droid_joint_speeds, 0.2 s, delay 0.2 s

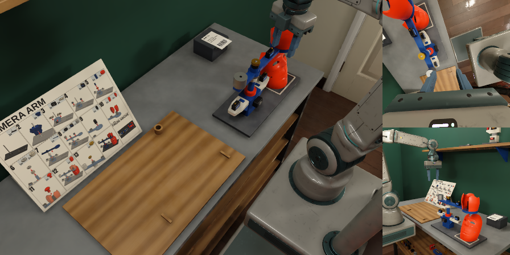R joints 23 -16 -3 116 0 79 78, 316 -131 378, 2 0 -100, -97 25 -1, 48. Torso joints 501. Base. Camera 50 613 946, 39 -49 -78, -78 -63 0

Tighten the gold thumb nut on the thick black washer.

[0.00, -0.02, 0.01, 0.01, 0.00, 0.00, 0.01, 0.56, 0.000, 0.000, 0.000, 0.00]
